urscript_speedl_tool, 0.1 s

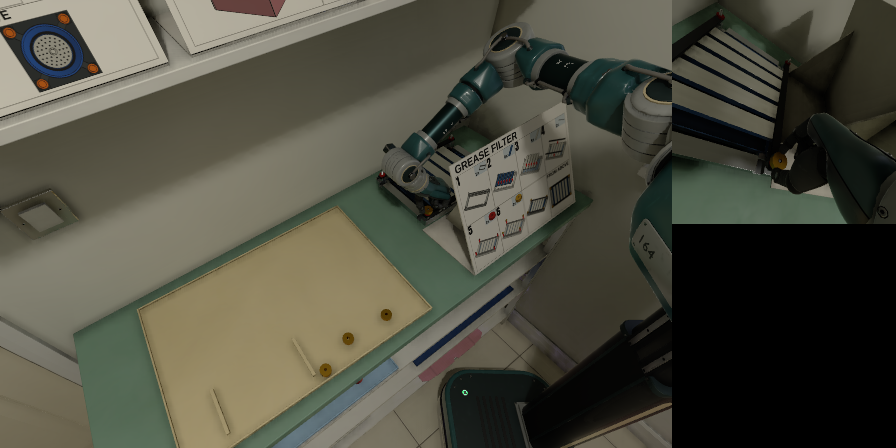R 207 738 677, 0 100 0, 95 0 32, 11, tips 13 29 125, 16 65 125, 6 45 70, -10 41 62, -21 41 56. Base. Camera 1649, -5 76 65, 100 7 0

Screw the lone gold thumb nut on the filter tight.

speedl(in_tool([0.000, 0.000, 0.000, 0.00, 0.00, 0.00]), a=5)
rq_move(210)
set_thumb([0.001, -0.015, 0.007])
set_index([0.002, 0.026, 0.000])
set_middle([0.000, 0.000, 0.000])
set_ring([0.000, 0.000, 0.000])
set_little([0.000, 0.000, 0.000])
set_base([0.000, 0.000, 0.00])
